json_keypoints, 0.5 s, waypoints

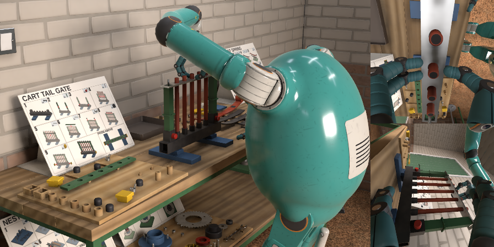R 287 -174 962, 23 95 21, -23 -16 96, 126, tips 0 -75 146, 12 74 147, -12 74 147. L 440 -27 1128, 0 0 -100, -100 -2 0, 31, tips 0 26 130, 12 -22 132, -12 -22 131. Base. Camera -721 1568 1523, 58 -77 -28, -80 -60 -1
{"right": {"points": [259.7, -287.8, 936.3, 304.5, -162.4, 891.4, 270.2, -185.1, 1031.6], "thumb": [0.0, -75.0, 145.6], "index": [11.5, 73.7, 146.7], "middle": [-11.5, 73.7, 146.7]}, "left": {"points": [440.1, -26.9, 1248.3, 415.0, -27.9, 1128.3, 465.7, -26.7, 1128.4], "thumb": [0.0, 25.9, 129.8], "index": [11.5, -21.8, 131.7], "middle": [-11.5, -21.9, 131.4]}, "base": [0.0, 0.0, 0.000]}

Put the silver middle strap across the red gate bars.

{"right": {"points": [259.6, -288.2, 938.0, 304.6, -163.5, 891.5, 270.6, -184.5, 1032.1], "thumb": [0.0, -74.9, 145.6], "index": [11.5, 73.6, 146.8], "middle": [-11.5, 73.6, 146.8]}, "left": {"points": [439.3, -26.6, 1244.2, 421.2, -27.4, 1124.2, 457.7, -26.6, 1124.2], "thumb": [0.0, 15.9, 124.4], "index": [11.5, -13.0, 128.0], "middle": [-11.5, -13.5, 126.7]}, "base": [-0.6, 0.5, 0.000]}
